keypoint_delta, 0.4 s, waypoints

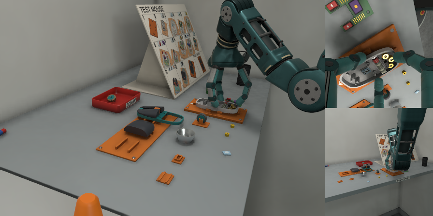R 201 270 760, 10 97 -23, 14 -25 -96, 58, tips 0 -34 152, 32 19 151, -35 20 154. Base. Camera 307, 3 38 93, 100 -8 0

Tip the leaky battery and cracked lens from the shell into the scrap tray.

R499503503503496480499500509t500506499i500500500m505497499 B500500500
